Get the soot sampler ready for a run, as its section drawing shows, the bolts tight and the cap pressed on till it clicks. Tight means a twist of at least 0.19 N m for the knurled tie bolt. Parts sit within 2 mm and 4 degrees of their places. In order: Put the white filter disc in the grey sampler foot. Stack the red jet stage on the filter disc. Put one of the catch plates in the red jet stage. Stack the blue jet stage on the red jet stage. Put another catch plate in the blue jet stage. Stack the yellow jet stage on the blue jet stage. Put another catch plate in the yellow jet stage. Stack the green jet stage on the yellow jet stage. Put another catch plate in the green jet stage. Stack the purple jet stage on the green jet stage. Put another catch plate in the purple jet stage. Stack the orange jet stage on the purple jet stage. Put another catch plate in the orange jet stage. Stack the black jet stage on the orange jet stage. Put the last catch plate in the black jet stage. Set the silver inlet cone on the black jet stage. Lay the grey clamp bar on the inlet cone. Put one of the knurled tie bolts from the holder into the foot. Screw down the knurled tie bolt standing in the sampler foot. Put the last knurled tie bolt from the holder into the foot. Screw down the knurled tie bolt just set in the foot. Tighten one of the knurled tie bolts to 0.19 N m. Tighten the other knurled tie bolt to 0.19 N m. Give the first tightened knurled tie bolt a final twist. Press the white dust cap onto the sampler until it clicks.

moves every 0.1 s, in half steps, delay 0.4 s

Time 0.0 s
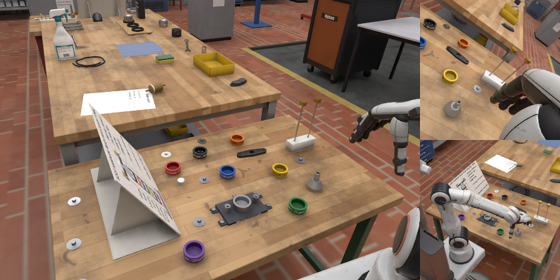C533 R620625431500600500465500594136t521485675i530648677m506649678r482650673l460647646e590517322

hold
B500504500
B499515500
B498530500
B498543500
B497553500
B497557500
B497558499
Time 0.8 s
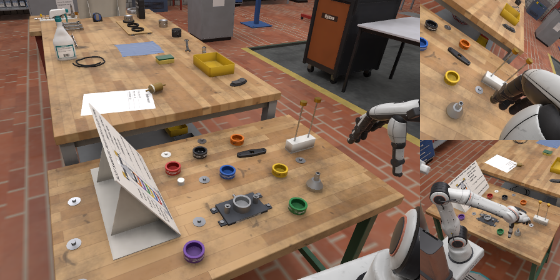C533 R617625429500600500465500594136t521485675i530648677m506649678r482650673l460647646e588517322

B497554499
B497546500
B498533500
B499519500
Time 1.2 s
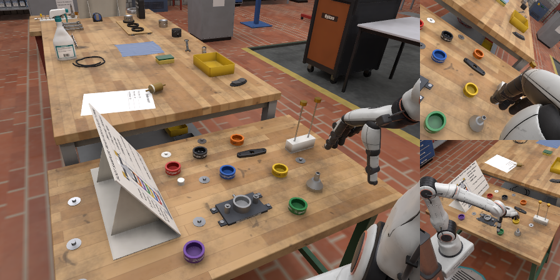C533 R595624420500600500465500594136t521485675i530648677m506649678r482650673l460647646e568517313

hold
hold
hold
hold
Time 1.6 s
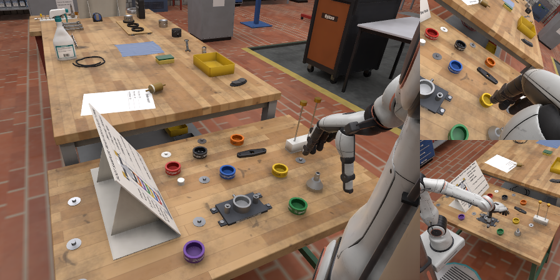C533 R578624412501600500465500594136t521485675i530648677m506649678r482650673l460647646e550517305

hold
hold
hold
Rm500499500
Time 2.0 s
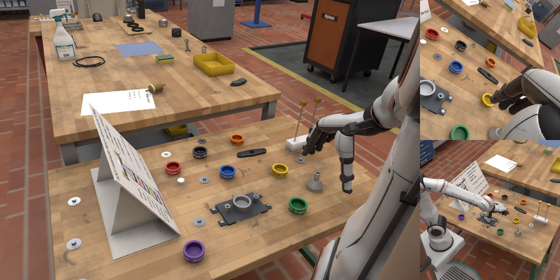C533 R579625413500600500465500594136t521485675i530648677m506649678r482650673l460647646e549517304

Ri498500500m500483501r500491501l500499501
Ri495500500m500438481r500454496l502475509
Ri493500499m502419447r502414462l507431500
Ri494500499m503437436r503423433l510412463
Rm503474453r503459429l507439435
Rr501491459l503479442
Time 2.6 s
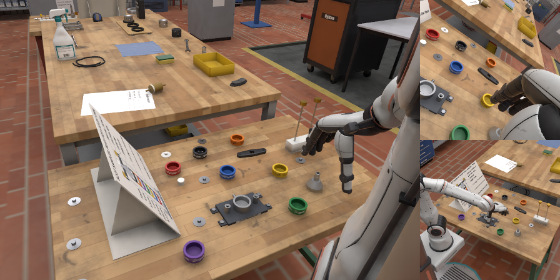C533 R579625413500600500465500594136t521485675i529648677m506638679r482644673l460646647e549517304

R500500500m501499491r501499486l500500472
Rm500500494r500500497l501500496
Rr500500498l501500497
hold
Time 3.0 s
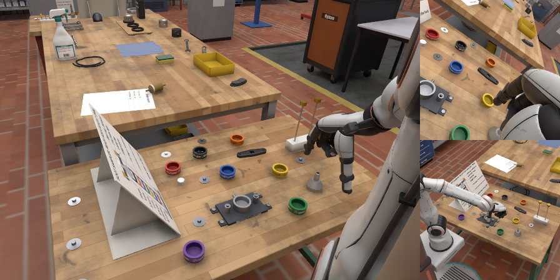C533 R579624413500600500466500594099t521484675i522648676m509562613r485557602l470554602e549517304

hold
hold
hold
hold
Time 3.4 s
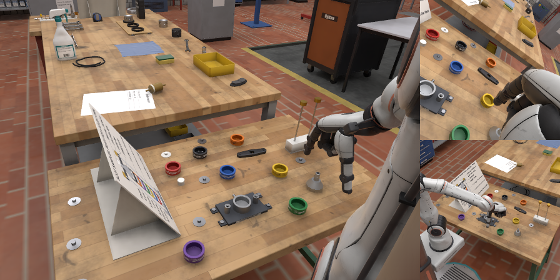C533 R579625413500600500465500594099t521484675i522648676m509562606r486557595l470555587e549517304

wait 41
R493500504t500502501i500493502
R483502511t500507501i500486502
R469506522t500512502i500482502
R456510531500502500500t500514501i500486500
R443512541i500488500
R432514547i500488500
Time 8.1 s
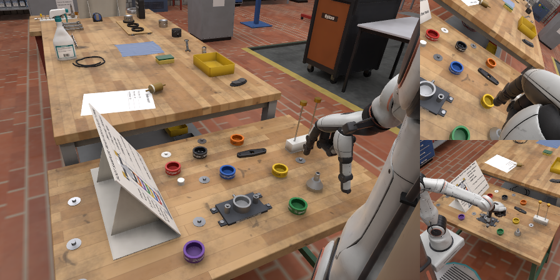C533 R578625413500600500465500594096t521485675i522644677m509562606r486557594l470555585e549517304

R425514550503502501500t499503498i499487500
R428514551t500508500i500488500
R426512552503502501500t500511500i500488500
R426512552t500512500i500488500
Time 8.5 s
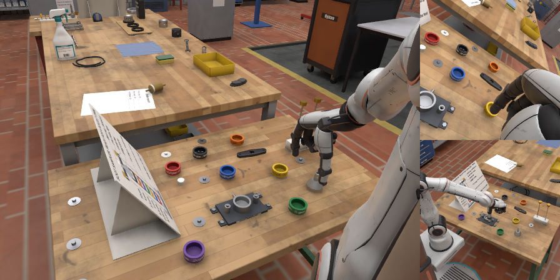C533 R567627421501600499466501594071t522501678i522625678m509561606r486557594l470555585e552516307

R424512553504502503500t500510500i500488500
R426514552504502503500t500510500i500488500
R428514551t500511500i500495500
R426512552503502501500t500511500i500495500
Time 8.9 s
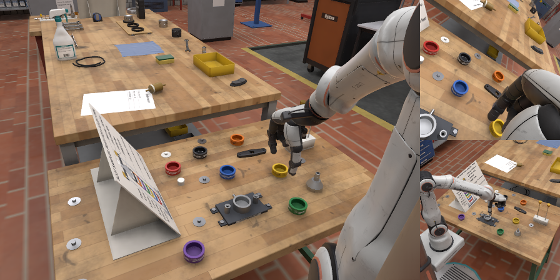C533 R551630432501600498468502595054t521509677i522609678m509561606r486557594l470555585e555516314

R424512553t500511500
R425512550504502503500t500512500
R425514550504502503500t500501500i500498500
R425512550t500507499i500491498m500500498r500501498l500500498
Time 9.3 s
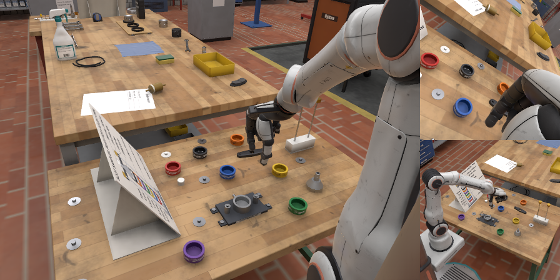C533 R536634444501600498469502595035t521522677i522598678m509561606r486557594l470555585e555516326

R423512554503502501500t500502500i499499500m500501500r500501500l500500499
R426512552t500505500
R428514551504502503500i500502500r500500501
R428514551504502503500t500503500i500501500
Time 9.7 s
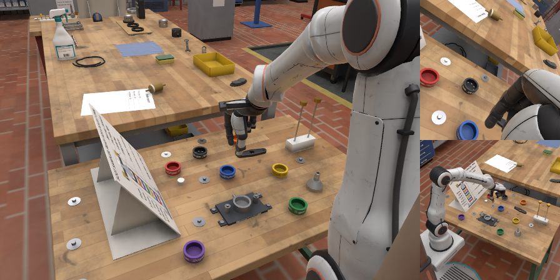C533 R520637455501600499470502595025t521532677i522595678m509561606r486557594l470555585e552519339

R428514551
R429514553503502501500
R429516553
R431520552503502501500
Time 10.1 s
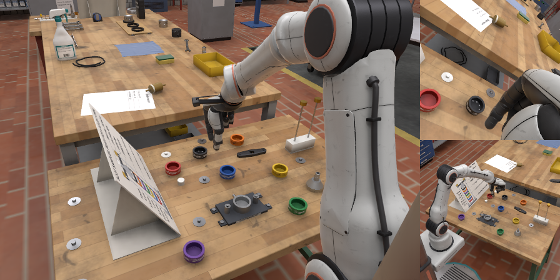C533 R503641467501600499471501596020t522536677i522593678m509562605r486557594l470555584e545524352

R431526549
R433532548504502503500
R437540546
R437548544
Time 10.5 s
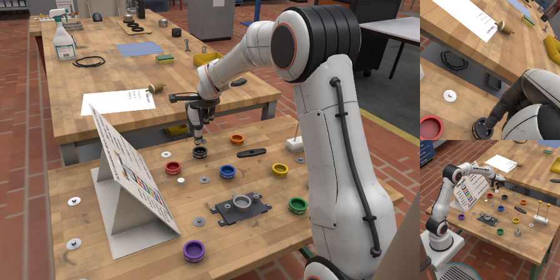C533 R487644478501600499472502596018t522538677i522594678m509562606r486557594l470555584e537532363

R443554541
R448556538
R458550532
R467542527
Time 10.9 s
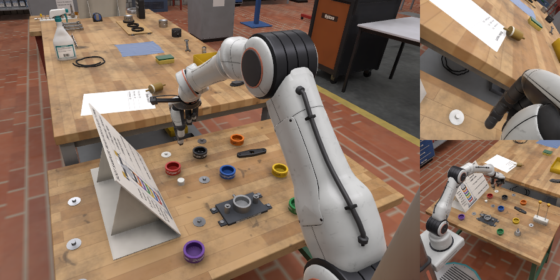C533 R473652489501600499473502596018t522538677i522594678m509562606r486557594l470555584e529543374

R478526519
R488516511503502501500
R497506506
R501500502
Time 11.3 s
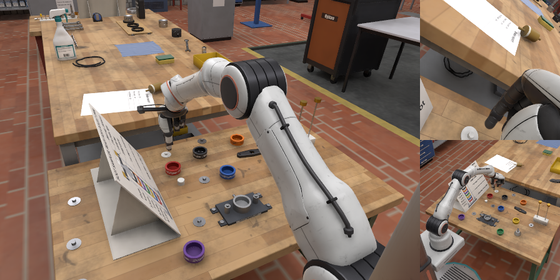C533 R462664496501600499473502596018t522538677i522594678m509562606r486557594l470555584e521558383

hold
hold
hold
hold
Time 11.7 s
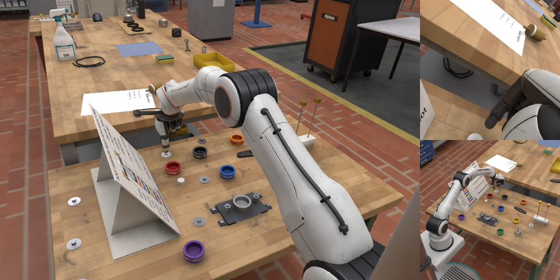C533 R459668499501600499474501597018t522538677i522594678m509562606r486557594l470555584e518564385

R504496498
hold
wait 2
R502502499t500503500i500497500
R503510501t500505500i500495500
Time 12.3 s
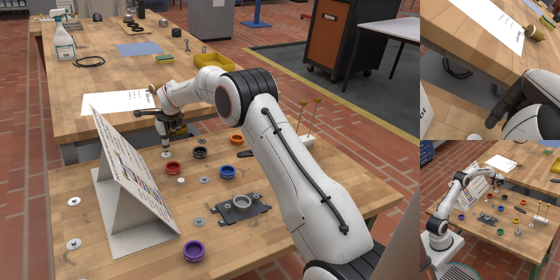C533 R459667499501600500474500597018t522538677i522594678m509562606r486557594l470555584e518563385

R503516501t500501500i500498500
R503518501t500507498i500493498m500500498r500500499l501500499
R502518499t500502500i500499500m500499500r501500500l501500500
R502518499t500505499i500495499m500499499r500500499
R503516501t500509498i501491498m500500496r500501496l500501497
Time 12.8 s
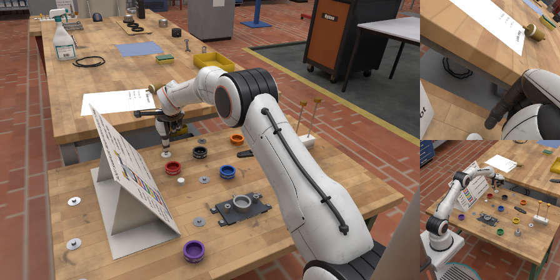C533 R459668499501600500474500597015t522541677i522592678m509562606r486557594l470555584e518564386

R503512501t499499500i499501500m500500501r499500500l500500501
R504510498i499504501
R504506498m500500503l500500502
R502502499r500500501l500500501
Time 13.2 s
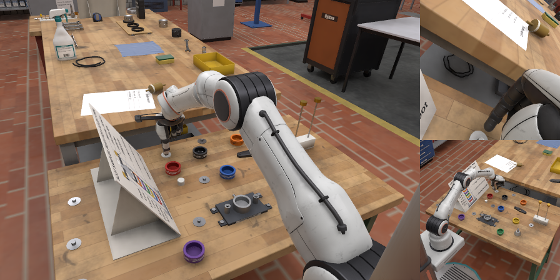C533 R459673499501600500474500597008t522545676i522588678m509562605r486557593l470555584e518566387

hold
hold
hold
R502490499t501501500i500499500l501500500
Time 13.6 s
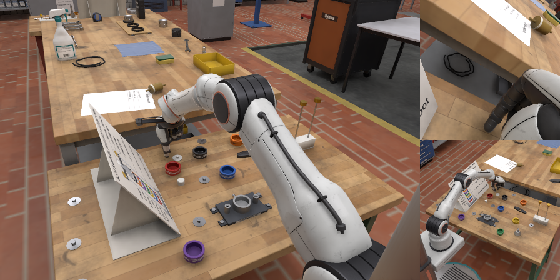C533 R460676499501600500474500597009t521545676i522588678m509562606r486557593l470555585e518567387

R504480498t501506499i501494499m500500498r500500498l501500498
R505466497t500501500i500499500m499500500r501500500l501500500
R511462494t501506499i501494499m500500498r500500498l500500498
R522468490t500498501i500502501m500500501r500500501l500500501
R535484485t500501500i500498500m500501500r499500500l501500500
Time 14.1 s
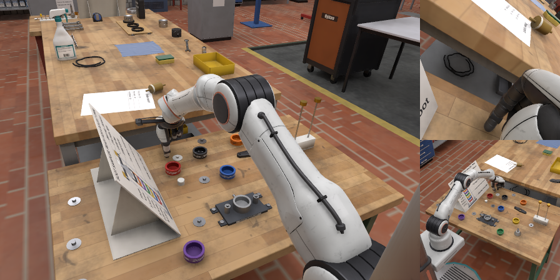C533 R459675499501600500474500597009t521544676i522588678m509562605r486557594l469555585e518567387

R542494481t499497501i499504501m500500502r500500501l501500501
R542496481
R533496486
R524498489
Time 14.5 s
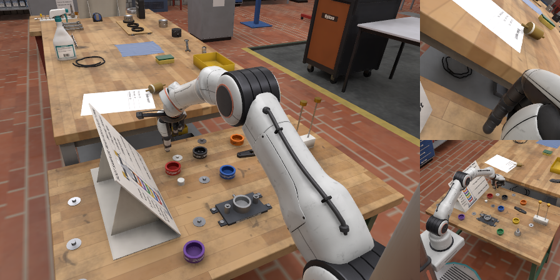C533 R462668498501600500474500597002t522549676i523583677m509562604r486557593l470555583e520562385

hold
hold
hold
hold
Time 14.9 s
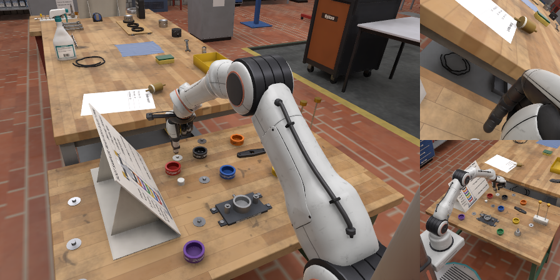C533 R470668495500600500474500597007t521546676i522587678m509562606r486557593l470555584e524556383

R504504498
R504510498
R503514496
R501512497
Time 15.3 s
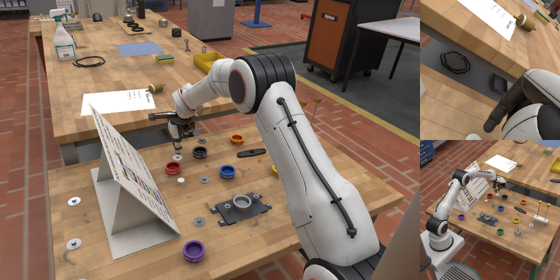C533 R471668495500600500474500597007t521546676i522587678m509562606r486557593l470555584e524555383

R501512497
R502512499
R502512499
R502508499
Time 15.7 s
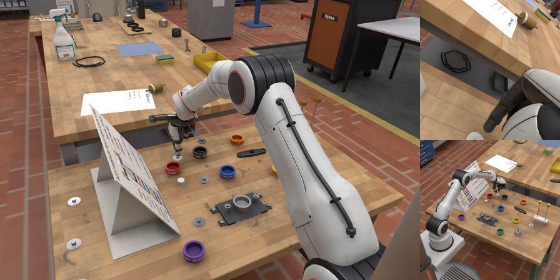C533 R471670494501600500474500597007t521546676i522587678m509562606r486557593l470555584e524556383

R502506499
R502504499
R502502499
R502502499
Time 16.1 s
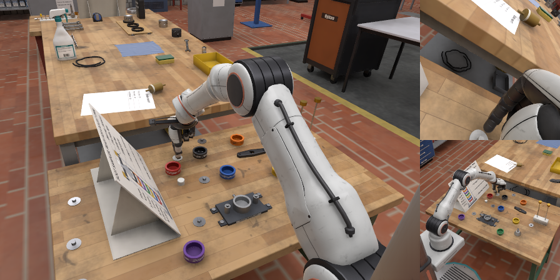C533 R471673494501600500474500597007t521546676i522587678m509562606r486557593l470555584e524557384

hold
hold
hold
Rt500505500i500495500
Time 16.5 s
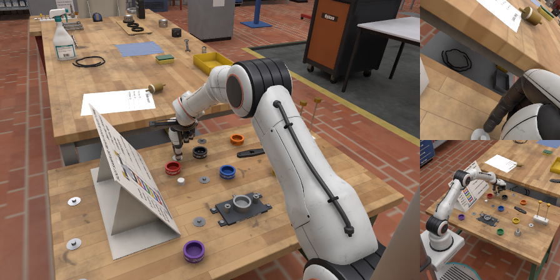C533 R471675494501600500474500597007t521546676i522587678m509562606r486557593l470555584e524558384

hold
Rt500505500i501494500
Rt500504500i501494500
Rt500504500i501494500
Rt500504500i501494500
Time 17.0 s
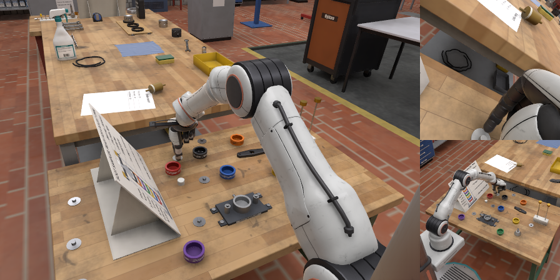C533 R471675494501600500474500597006t521547677i522586678m509562606r486557593l470555584e523558384

Rt500504500i500495500
Rt500501499i500497499m500500499
Rt501504498i501495497m500500496r500500497l500500498
Rm500499495r500500496l500500496
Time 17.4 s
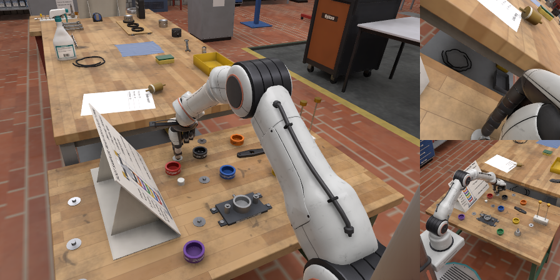C533 R471675494501600500474500597000t521553677i523578679m509562606r486557593l470555584e523558384

Rt501505499i501495499m500500495r500500496
Rt500504499m500500495r500500496l501501496
Rm500500495r500500496l501501497
Rt500504499m500500496r500501496l501501497
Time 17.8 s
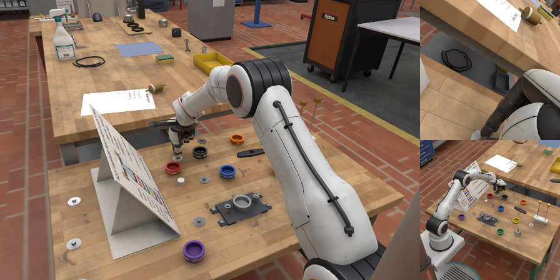C533 R471675494501600500474500597000t521555676i523574678m509562605r486557593l470555584e523558384

Rm500501497l500501498
R501498497m500501498r499502498l500501498
R501494497r499502498
R501490497m500500499
